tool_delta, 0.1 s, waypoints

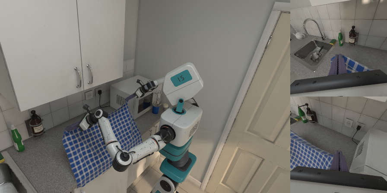R -82 732 1291, -71 68 21, 28 0 96, 2. L -418 737 853, -84 54 7, 9 1 100, 2. Camera 1031, 5 47 88, 100 -10 0

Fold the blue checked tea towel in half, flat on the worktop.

R531523556496513503502 L517537555502506498499
